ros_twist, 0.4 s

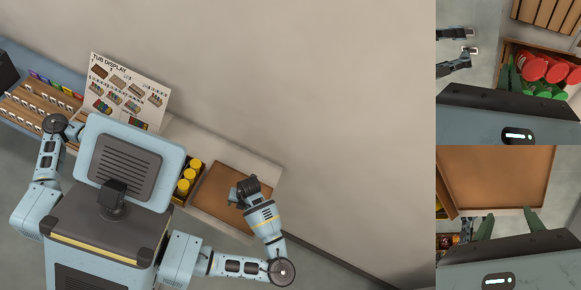R 356 -403 994, 0 -1 -100, 4 -100 1, 63. L 370 79 951, 15 4 -99, 98 -17 14, 3. Base. Camera -170 -263 2335, 50 2 -86, 28 -95 14

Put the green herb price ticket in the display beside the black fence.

right_twist: {linear: {x: 0.000, y: 0.000, z: 0.000}, angular: {x: 0.00, y: 0.00, z: 0.00}}
right_gripper: {position: 0.063}
left_twist: {linear: {x: -0.032, y: -0.146, z: -0.092}, angular: {x: 0.02, y: -0.07, z: 0.01}}
left_gripper: {position: 0.000}
cmd_vel: {linear: {x: 0.000, y: 0.000}, angular: {z: 0.000}}
